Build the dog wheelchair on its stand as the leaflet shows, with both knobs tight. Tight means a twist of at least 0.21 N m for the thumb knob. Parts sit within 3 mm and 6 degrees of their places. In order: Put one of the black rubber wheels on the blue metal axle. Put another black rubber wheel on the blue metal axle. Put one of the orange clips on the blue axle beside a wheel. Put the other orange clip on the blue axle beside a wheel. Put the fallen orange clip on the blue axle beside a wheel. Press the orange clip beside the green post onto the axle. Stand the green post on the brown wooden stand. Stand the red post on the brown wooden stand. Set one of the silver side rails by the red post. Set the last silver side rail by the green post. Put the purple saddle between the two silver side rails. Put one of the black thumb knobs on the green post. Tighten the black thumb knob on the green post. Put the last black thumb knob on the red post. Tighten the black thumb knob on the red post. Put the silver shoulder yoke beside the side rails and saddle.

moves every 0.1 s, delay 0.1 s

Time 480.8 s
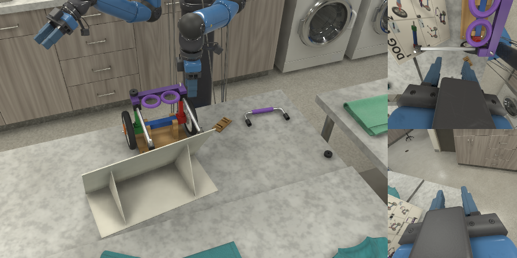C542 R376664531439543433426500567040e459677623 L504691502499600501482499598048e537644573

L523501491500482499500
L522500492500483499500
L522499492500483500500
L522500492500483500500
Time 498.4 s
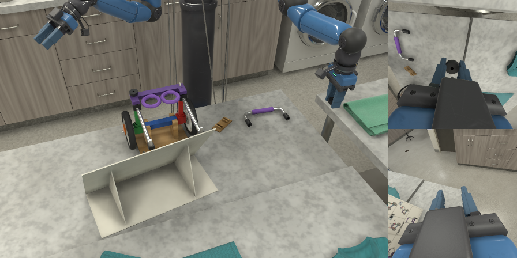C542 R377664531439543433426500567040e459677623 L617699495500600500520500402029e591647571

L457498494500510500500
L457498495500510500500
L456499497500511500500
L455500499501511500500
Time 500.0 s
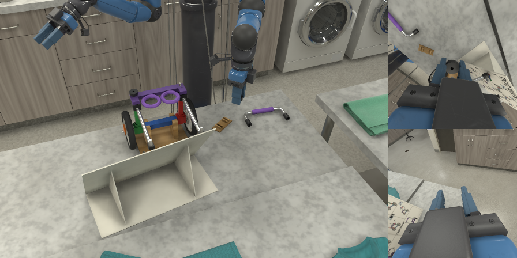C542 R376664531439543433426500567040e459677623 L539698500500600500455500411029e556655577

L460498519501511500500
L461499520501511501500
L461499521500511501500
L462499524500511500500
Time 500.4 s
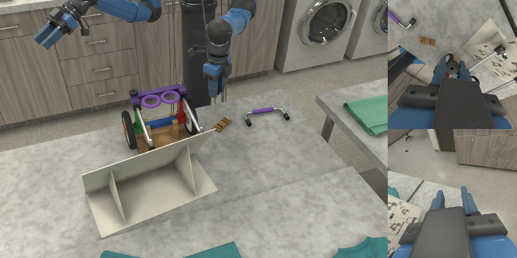C542 R376664531439543433426500567040e459677623 L521698509500600500440500420029e548657582

L464500526500511500500
L465500526500511500500
L467501525500511500500
L471502524501510500500
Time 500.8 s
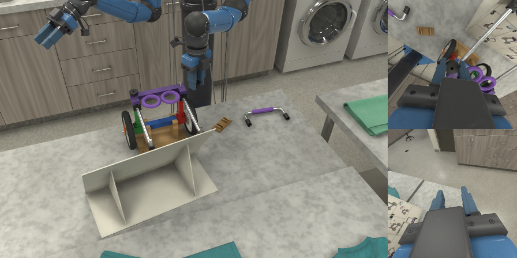C542 R376664531439543433426500567040e459677623 L505698520500600500428500431029e542659588

L477503520501508501500
L483503514500506501500
L489504509500504500500
L494504504500502500500
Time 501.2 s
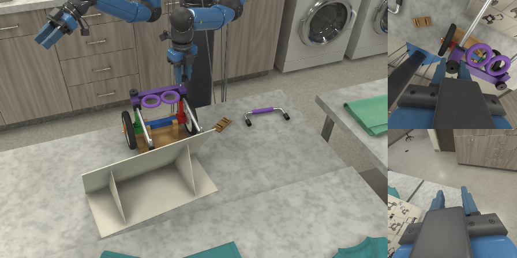C542 R376664531439543433426500567040e459677623 L494699529500600500419500441029e538661592

L497503502
L499502501
hold
L501500500
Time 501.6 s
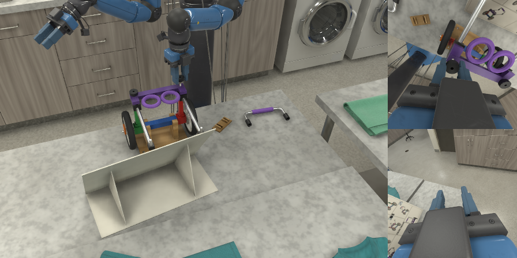C542 R376664531439543433426500567040e459677623 L492700530500600500418500442029e538661593

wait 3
L500500500
L500501499
L500501499
L500501499
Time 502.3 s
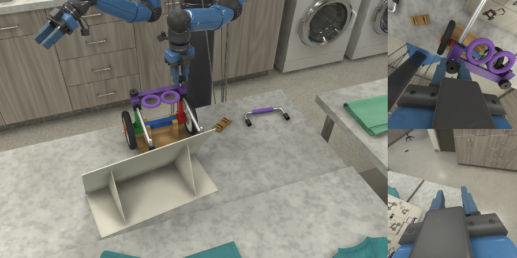C542 R376664531439543433426500567040e459677623 L492701530500600500418500442029e538661593

L500502499
L500502500
hold
L500501501
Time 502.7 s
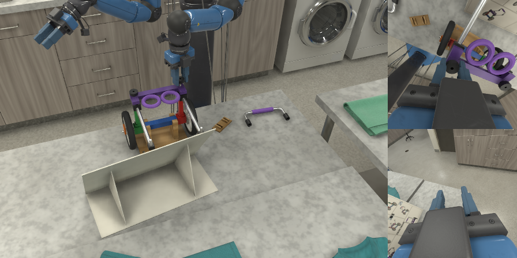C542 R376664531439543433426500567040e459677623 L492702529500600500418500442029e538661593

hold
L500501500
L500501500
hold
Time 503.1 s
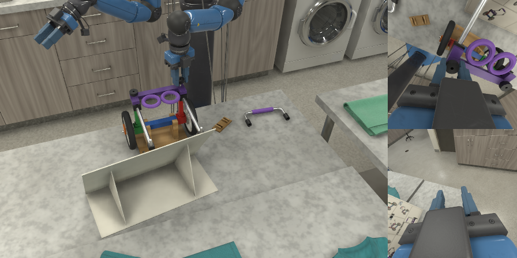C542 R376664531439543433426500567040e459677623 L492702530500600500418500442029e538661593

L500501500
hold
L500501501
hold
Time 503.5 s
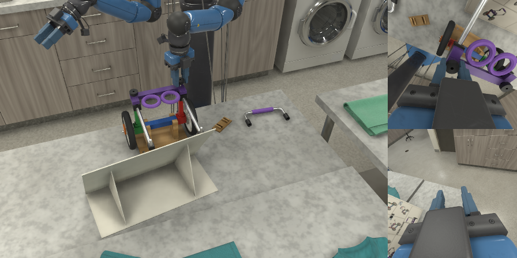C542 R376664531439543433426500567040e459677623 L492703529500600500418500442029e538661593

hold
L500501500
hold
L500501500
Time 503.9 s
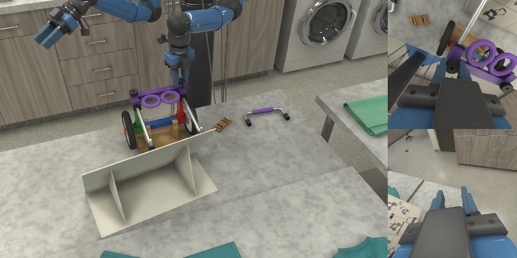C542 R376664531439543433426500567040e459677623 L492703530500600500418500442029e538661593

hold
hold
L500501501
hold
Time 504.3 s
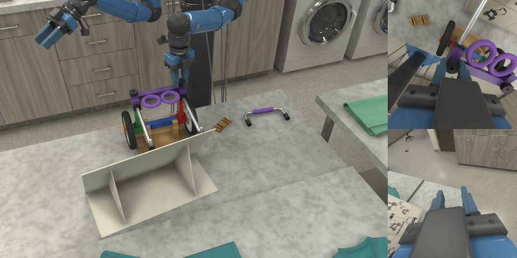C542 R376664531439543433426500567040e459677623 L492704530500600500418500442029e538661593

L500501500
L500501500
L500499500
hold
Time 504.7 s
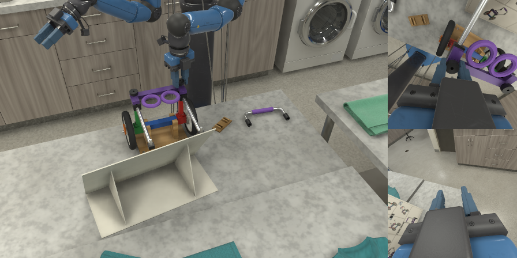C542 R376664531439543433426500567040e459677623 L492704530500600500418500442029e538661593

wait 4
L500499500500501500500
L500500500500507500500
L500501500500515500500
L500502500500524500500
L500502500500532500500
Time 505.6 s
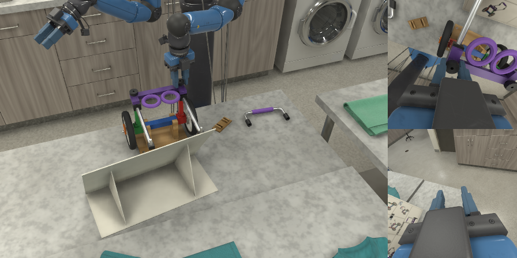C542 R376664531439542433426500567040e459677623 L492704530500600501412500452029e538661593

L500502500500538500500
L500502500500541500500
L501502500500542500500
L501501500500542500500
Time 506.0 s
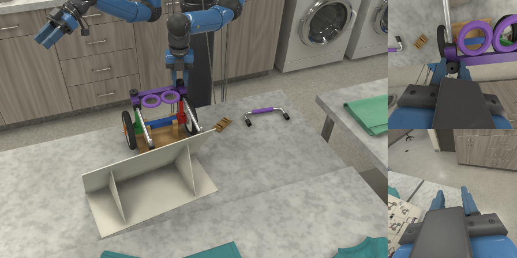C542 R377664531439542433426500567040e459677623 L492704530500600500400500506029e538661593

L500501501500541500500
L500502501499541499500
L501501500499542499500
L501501500500542500500
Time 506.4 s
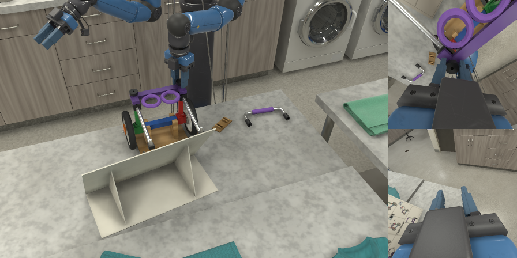C542 R376664531439543433426500567040e459677623 L492704530500600500423500564029e538661593

L501501500500542500500
L500501500500541499500
L500501500500541499500
L501501500499542500500
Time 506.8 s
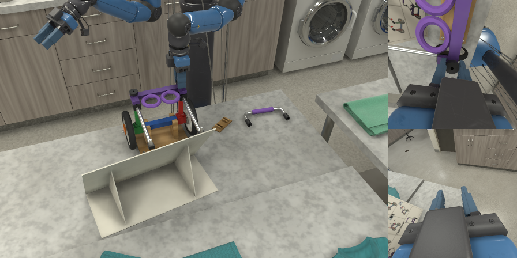C542 R376664531439543433426500567040e459677623 L492704530500600500477500597029e538661593

L501501500499542500500
L500501500500541500500
L500501500500541499500
L500501500499542500500
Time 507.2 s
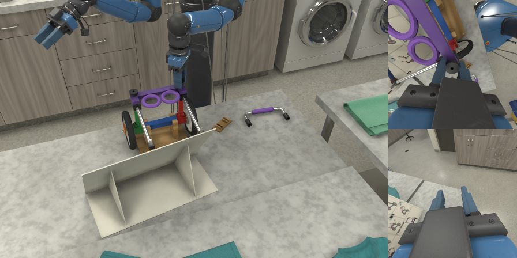C542 R376664531439542433426500567040e459677623 L492704530500600500540500592029e538661593

L500501500500542500500
L500501500500541500500
L500500500500541500500
L500501500500541500500
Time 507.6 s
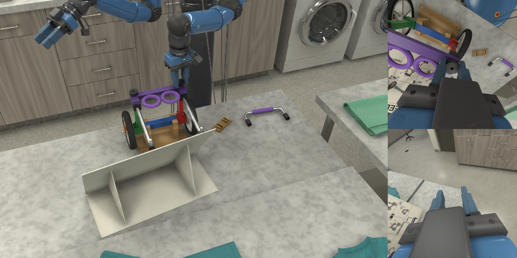C542 R377664531439542433426500567040e459677623 L492704530500600500587500550029e538661593

L500501500500540500500
L500501500500536500500
L500500500500527500500
L500501500500519499500
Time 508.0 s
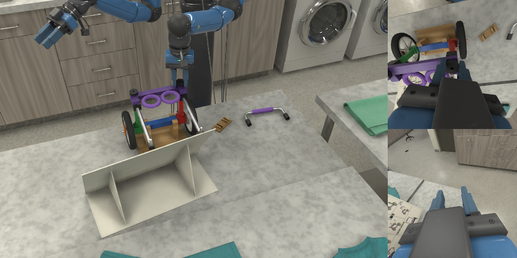C542 R377664531439542433426500567040e459677623 L492704530499600500600501492029e538661593

L500501500500510499500
hold
hold
L500500500500500500515
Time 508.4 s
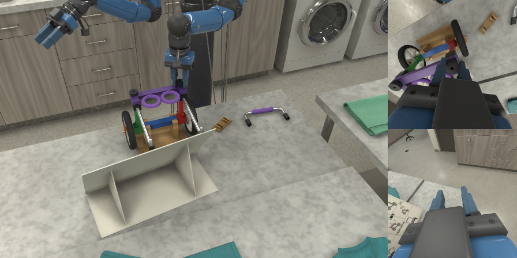C542 R376664531439542433426500567040e459677623 L492704530500600500597500474029e538661593

L500500500500500500510
hold
hold
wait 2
L500500500500498500500
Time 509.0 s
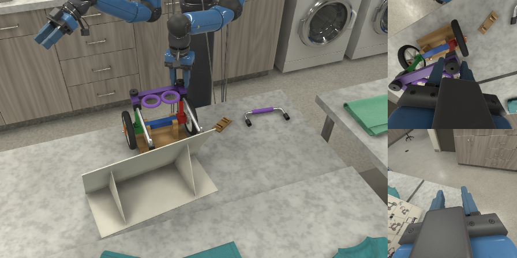C542 R376664531439543433426500567040e459677623 L492704530500600500597500474039e538661593

L500500501500491500500
L500500501500483500500
L500500501500474500500
L500500500500466500500
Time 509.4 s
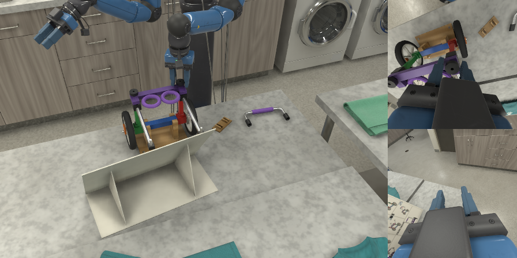C542 R376664531439543433426500567040e459677623 L492705530500600500599500488039e538661593

L500499500500458500500
L500499500500452500500
L500500500500449500500
L500500500500449500500
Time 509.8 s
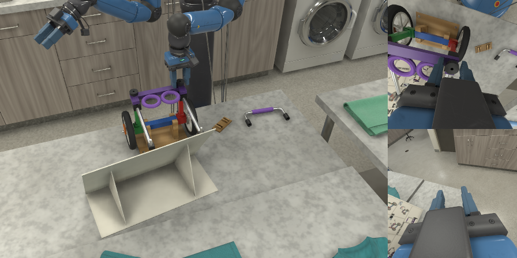C542 R376664531439543433426500567040e459677623 L492704530500600500588500548039e538661594

L501499500500449500500
L501499500500449500500
L500500500500449500500
L500500500500449500500
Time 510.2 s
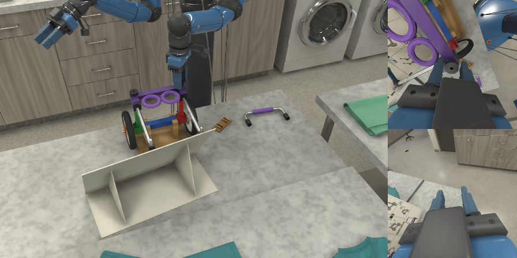C542 R376664531439543433426500567040e459677623 L492704530500600500528500596039e538661594

L500499500500449500500
L500499500500449500500
L500500500500449500500
L500500501501449500500
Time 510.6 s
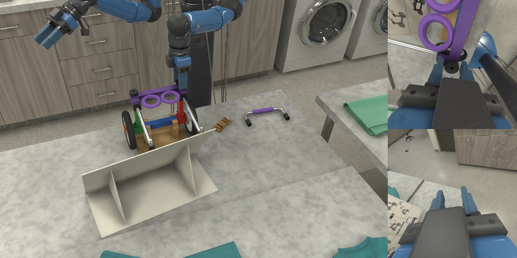C542 R376664531439543433426500567040e459677623 L492704530500600499451501587039e538661594

L500499501500449500500
L500499500500449500500
L500500500500450500500
L501500500500449500500
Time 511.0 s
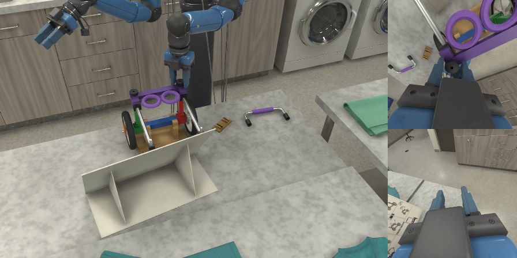C542 R376664531439543433426500567040e459677623 L492704530500600500404500527039e538661593

L500500500500449500500
L500500500500450500500
L500500501500449500500
L501500501500449500500
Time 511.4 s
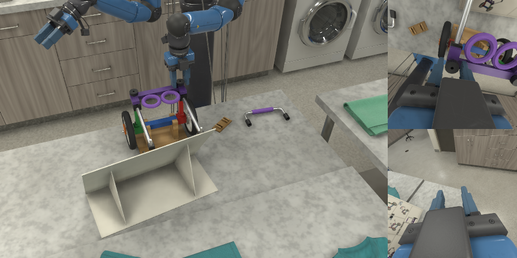C542 R376664531439543433426500567040e459677623 L492704530500600500412501452039e538661593

L500500500500449500500
L500500500500449500500
L500499500500449500500
L500500501500451500500
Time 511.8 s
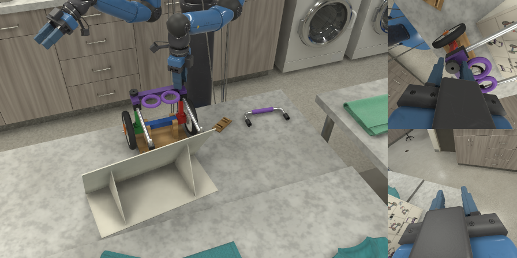C542 R376664531439543433426500567040e459677623 L492704530500600501473501404039e538661593

L500500500499456500500
L500500500499463500500
L500499500500472500500
L500500500500481500500
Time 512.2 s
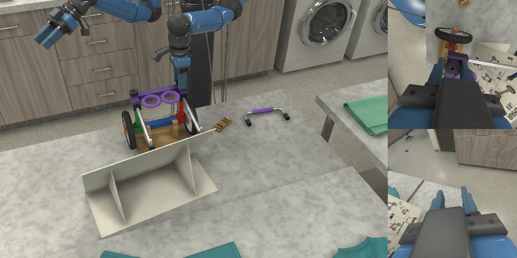C542 R376664531439543433426500567040e459677623 L493704530500600500539500408039e538661593

L500500500500490500500
hold
hold
L500499500500501500495
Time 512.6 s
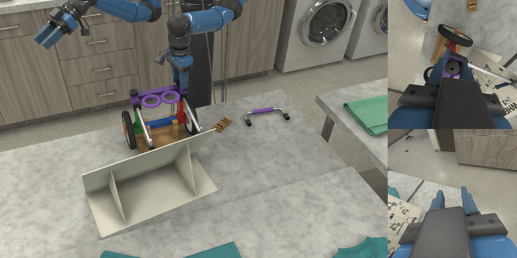C542 R376664531439543433426500567040e459677623 L493704530500600500555500417039e538661593

hold
hold
hold
L500500500500500500495
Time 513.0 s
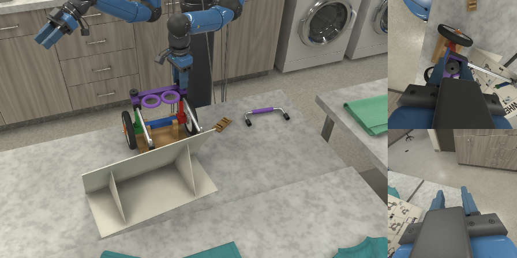C542 R376664531439543433426500567040e459677623 L492704530500600500554500416034e538661593

hold
L500500500500500500495
hold
L500500500500500500495
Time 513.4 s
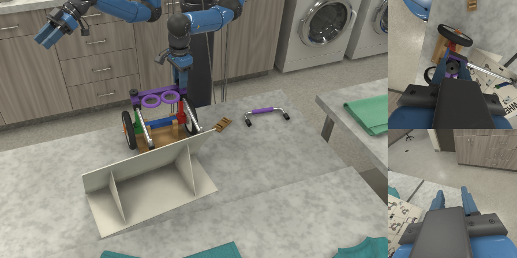C542 R376664531439542433426500567040e459677623 L493704530500600500554500416029e538661593

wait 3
L500500501500501500500
L500500501500507500500
L500500500500516500500
L500500500500526500500
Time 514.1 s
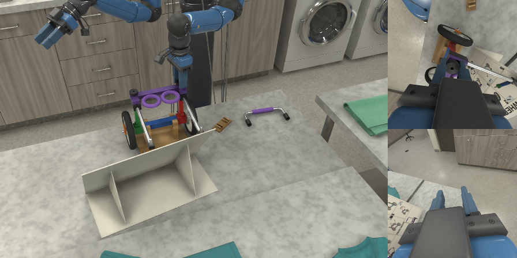C542 R376664531439543433426500567040e459677623 L492704530500600500551500414029e538661593

L500500500500534500500
L500500500500542500500
L500500500500548500500
L500500501500550500500
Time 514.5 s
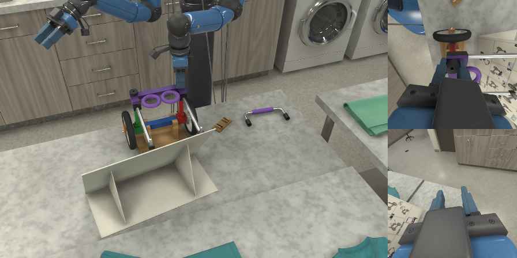C542 R376664531439543433426500567040e459677623 L492704530500600500502500400029e538661593

L500500501500550500500
L500500500500551500500
L500500500500551500500
L500500500500551500500
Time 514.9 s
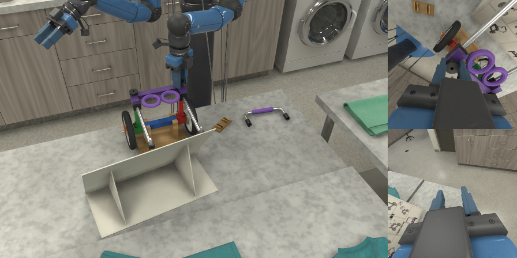C542 R376664531439543433426500567040e459677623 L492704530500600500431500427029e538661594

L500500500500551499500
L500500500500551499500
L501500500500551500500
L501500500500551500500
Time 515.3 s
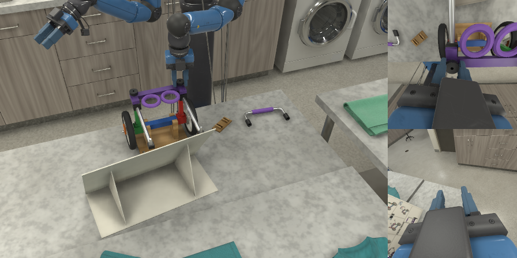C542 R376664531439543433426500567040e459677623 L492704530500600500400500497029e538661593

L500500500500551499500
L500500500500551499500
L501500500499551500500
L501500500499551500500
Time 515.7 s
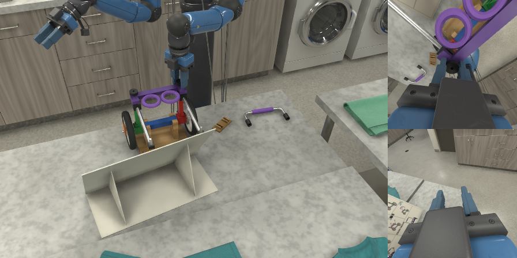C542 R376664531439543433426500567040e459677623 L492704530500600500427500569029e538661593

L501499500499551499500
L501499500499551499500
L501499500500551500500
L501499500500551500500
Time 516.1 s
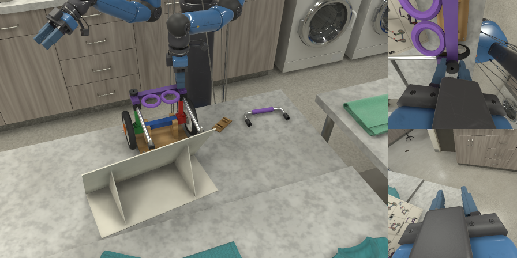C542 R376664531439543433426500567040e459677623 L492704530500600500497500600029e538661594

L500499500500551500500
L500500500499551500500
L501500500499551500500
L501500501500551500500
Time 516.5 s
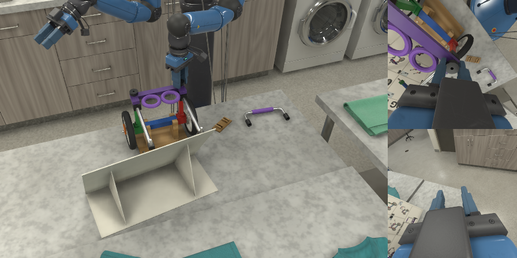C542 R376664531439543433426500567040e459677623 L492704530500600500569500573029e538661594

L501500501500550500500
L501500500500544500500
L500500500500538500500
L500500501500529499500
